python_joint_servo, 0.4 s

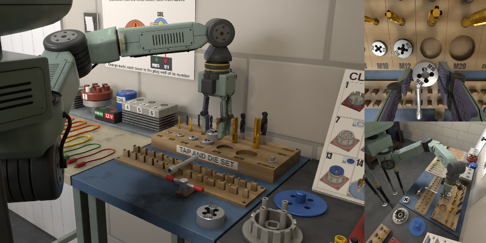R joints -47 110 84 90 70 96 -45, 758 -1 101, -1 0 -100, 1 -100 0, 43. Torso joints 618. Base. Camera -40 -521 416, 75 59 -30, 62 -78 1
arm.servo_j([-0.825, 1.914, 1.472, 1.563, 1.220, 1.672, -0.780])
arm.gripper.move(0.043)
torso.move(0.618)
base.move(0.000, 0.000, 0.000)

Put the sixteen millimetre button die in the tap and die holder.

arm.servo_j([-0.734, 1.882, 1.527, 1.453, 1.267, 1.648, -0.745])
arm.gripper.move(0.033)
